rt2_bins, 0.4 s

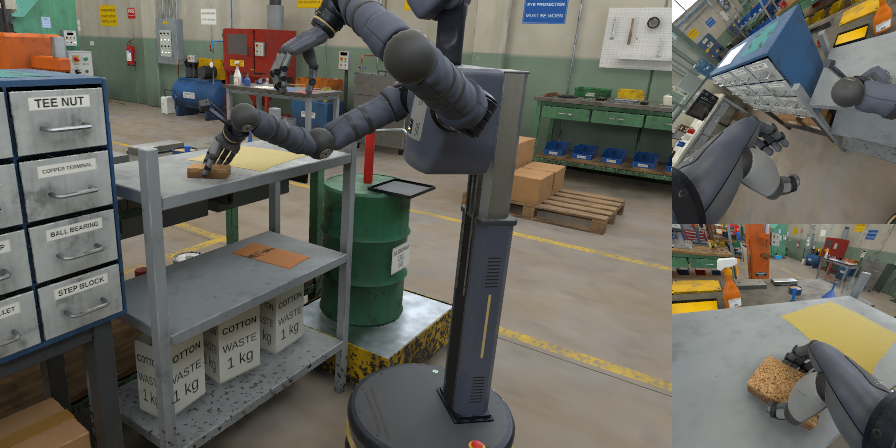R 687 -105 1023, 48 -4 -87, 1 -100 5, 56, tips 15 13 125, 20 86 125, 3 83 125, -13 81 122, -28 79 109. L 461 167 1270, 0 0 -100, -100 -9 0, 44, tips 15 -17 125, 21 -76 126, 4 -77 126, -12 -77 122, -27 -79 109. Camera 561 1457 1375, -15 -94 -31, -99 15 4

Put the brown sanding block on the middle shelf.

0 124 132 144 128 126 140 144 128 128 128 128 128 128 128 128 128 128 129 128 128 128 128 128 128 128 128 128 128 137 128 128 128 128 128 128 128 128 128 128 128 128 128 128 128
